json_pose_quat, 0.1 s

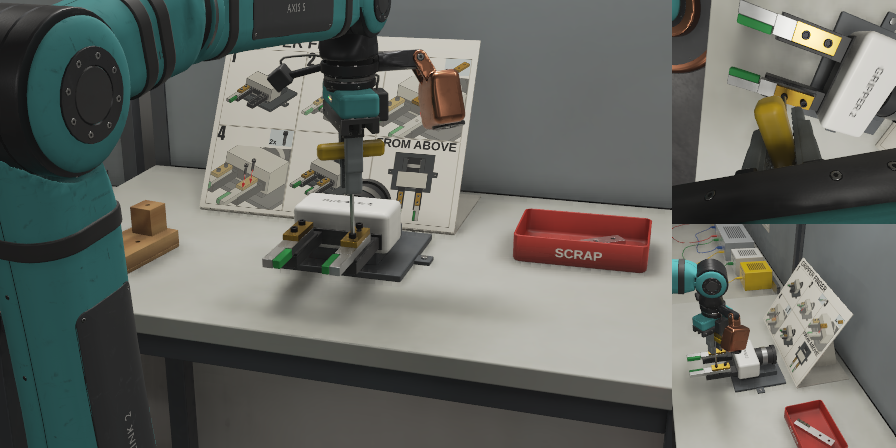R 533 -91 152, 0 0 -100, 89 45 0, 17. Base. Camera -666 -395 536, 91 25 -34, 26 -97 -2
{"arm": {"position": [0.533, -0.091, 0.152], "rotation": [0.001, 0.524, 0.852, 0.000], "gripper": 0.017}, "base": [0.000, 0.000, 0.000]}

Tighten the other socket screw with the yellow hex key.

{"arm": {"position": [0.535, -0.092, 0.158], "rotation": [0.001, 0.304, 0.953, 0.000], "gripper": 0.000}}
